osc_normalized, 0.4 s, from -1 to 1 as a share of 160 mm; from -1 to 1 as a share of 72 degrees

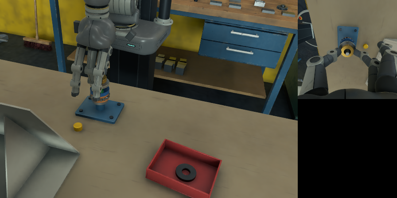R 529 140 135, 0 0 -100, 99 11 0, 35, tips 0 -30 175, 30 96 175, 0 28 177, -30 95 176. Camera 1144 482 565, -77 -23 -59, -34 94 8

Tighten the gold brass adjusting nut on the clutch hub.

[0.003, 0.000, -0.001, 0.005, -0.003, -0.608, 0.73, 0.000, 0.000, 0.000, 0.000, -0.007, 0.004, 0.000, 0.000, 0.000, 0.000, 0.000, 0.000]
